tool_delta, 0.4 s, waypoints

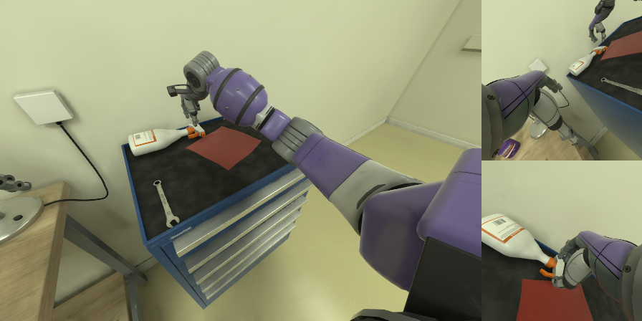R -178 264 547, -9 99 14, -52 -16 84, 40, tips 15 20 124, 24 75 125, 6 75 125, -10 41 66. L -349 214 118, -8 97 25, 28 26 -92, 96, tips 15 13 123, 23 -104 125, 7 -106 125, -10 -40 66. Camera 371, 0 65 76, 100 0 0

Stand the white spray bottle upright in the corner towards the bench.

R530538522499500500504t500498500i500502500m500501500r500500500 L500500500500500500500t500499500i500498499m500500500r500500500
